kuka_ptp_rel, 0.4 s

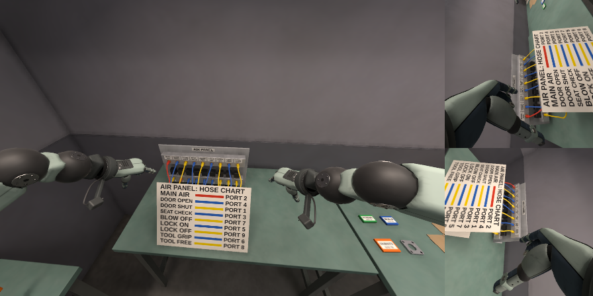R joints 144 47 60 129 52 6 -61, 478 -150 1210, 33 -21 -92, 68 73 8, 59, tips 12 -10 103, 13 87 104, 5 36 62, -8 34 55. L joints 157 79 51 120 63 -7 -98, 468 331 1213, 33 21 -92, -69 72 -9, 61, tips 12 10 103, 13 -89 104, 5 -37 62, -8 -34 55. Torso joints 845. Base. Camera 144 11 1595, 81 9 -58, 11 -99 0

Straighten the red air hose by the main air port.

R: PTP_REL {A1 -0.14, A2 -0.06, A3 -0.04, A4 -0.19, A5 -0.08, A6 0.01, A7 -0.13}
R: GRIP(58.8)
L: PTP_REL {A1 -0.17, A2 -0.16, A3 -0.08, A4 -0.17, A5 -0.20, A6 0.01, A7 -0.05}
L: GRIP(60.9)
SET_base({forward 0.5, left 0.0, turn_left 0.00})
